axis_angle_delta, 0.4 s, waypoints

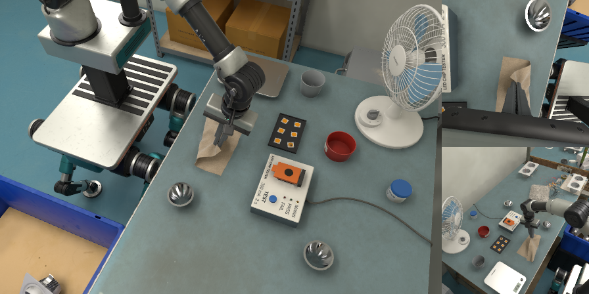R 170 537 67, -1 -24 -97, 0 -97 24, 2. Camera 702 757 890, -52 -21 -83, -37 93 -1

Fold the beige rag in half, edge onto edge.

position: 0.7 1.5 -1.3; rotation: -1.00 -0.03 0.00 5.9; gripper: 0.0
